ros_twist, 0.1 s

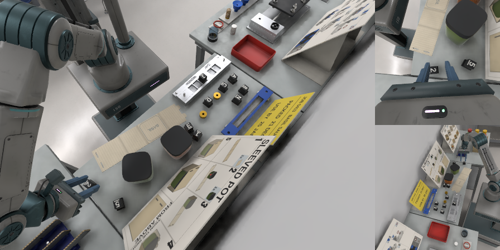R 429 -273 62, -14 52 -84, 96 27 1, 38. Camera 676 -112 670, -31 27 -91, 65 76 1

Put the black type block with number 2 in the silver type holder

twist: {linear: {x: -0.019, y: -0.019, z: -0.006}, angular: {x: 0.00, y: 0.00, z: 0.00}}
gripper: {position: 0.038}
